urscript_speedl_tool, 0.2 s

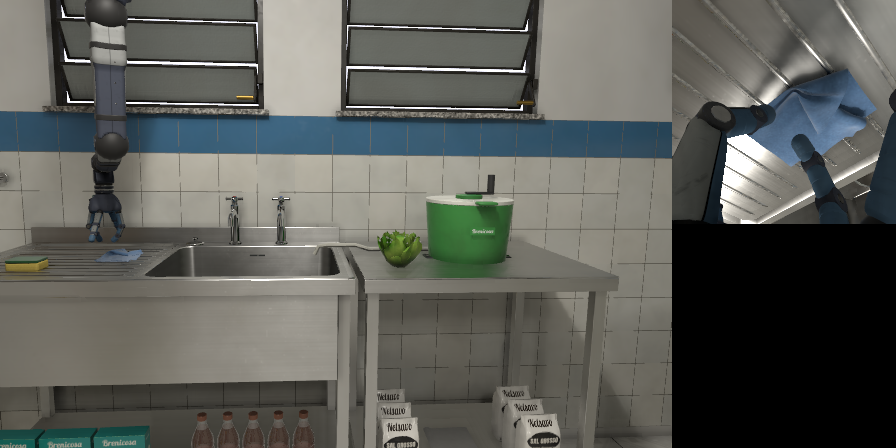R -769 268 1599, 0 100 0, 100 0 7, 27, tips 0 -22 147, 115 0 129, 0 22 147, -115 0 129. Base. Camera 1229, 0 13 99, 100 -1 0

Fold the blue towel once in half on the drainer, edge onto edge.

speedl(in_tool([0.006, 0.020, 0.002, 0.00, 0.00, -0.37]), a=5)
rq_move(202)
set_thumb([0.000, -0.016, 0.001])
set_index([0.000, 0.000, 0.000])
set_middle([0.000, 0.014, -0.001])
set_ring([0.000, 0.000, 0.000])
set_base([0.000, 0.000, 0.00])
